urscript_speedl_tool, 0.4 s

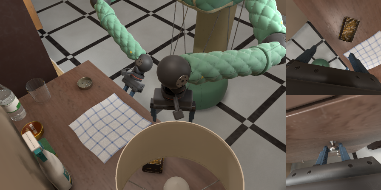R -160 933 801, -52 71 -47, -67 0 75, 34. L 49 650 465, 0 100 0, -99 0 15, 105. Camera 1008, -5 75 66, 100 7 0

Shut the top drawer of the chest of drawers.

speedl(in_tool([0.025, -0.001, 0.025, 0.00, 0.00, 0.00]), a=5) # right
rq_move(199) # right
speedl(in_tool([0.000, -0.001, 0.000, 0.00, 0.00, 0.00]), a=5) # left
rq_move(12) # left
